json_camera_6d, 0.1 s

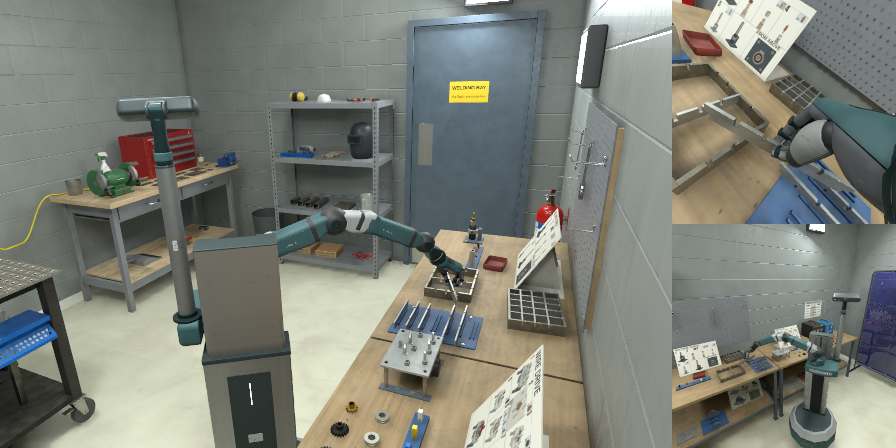R 449 231 1752, 6 83 55, 99 0 -11, 1, tips 15 39 124, 22 55 125, 5 55 125. Base. Camera 900, -3 -95 -32
{"arm": {"position": [0.449, 0.231, 1.752], "rotation": [0.091, -0.557, 0.825, 0.994, 0.004, -0.107], "gripper": 0.001, "thumb": [0.015, 0.039, 0.124], "index": [0.022, 0.055, 0.125], "middle": [0.005, 0.055, 0.125]}, "base": [0.000, 0.000, 0.000]}

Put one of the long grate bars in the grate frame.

{"arm": {"position": [0.444, 0.224, 1.770], "rotation": [0.056, -0.552, 0.832, 0.997, -0.012, -0.076], "gripper": 0.000, "thumb": [0.017, 0.057, 0.117], "index": [0.020, 0.043, 0.120], "middle": [0.005, 0.049, 0.122]}, "base": [0.000, 0.000, 0.000]}
